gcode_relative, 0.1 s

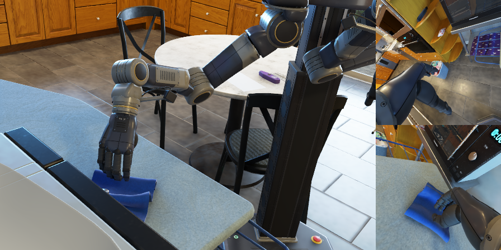R 410 -611 933, 1 0 -100, 99 -12 1, 14, tips 15 32 124, 21 61 126, 4 61 126, -12 62 122, -28 64 109. L 424 -58 1133, 0 0 -100, -100 0 0, 96, tips 15 12 123, 21 -106 124, 4 -106 125, -13 -107 122, -28 -104 102. Camera 1153 -529 1479, -87 6 -48, 3 100 8

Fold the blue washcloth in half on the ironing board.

T1 G91 G1 X1.4 Y-2.8 Z-5.6 A0.0 B0.0 C0.0 S13.5
